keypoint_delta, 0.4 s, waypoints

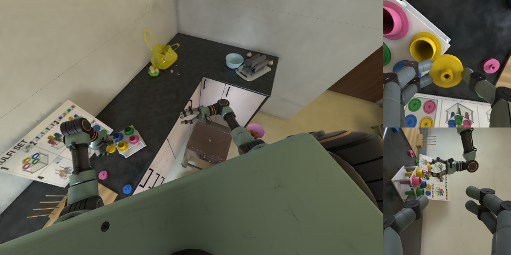R -45 581 369, -94 0 -33, 0 -100 0, 52, tips 0 -35 146, 12 34 147, -12 34 147. L -452 676 238, 0 100 0, -29 0 -96, 39, tips 0 29 145, 12 -28 146, -12 -28 146. Base. Head -20 61. Camera 832, 0 88 48, 100 0 0

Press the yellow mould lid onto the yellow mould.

R500500500499504500499495500t500500500i500500500m500500500 L500500500504500514495500486t500483494i500514496m500514496 B500500453
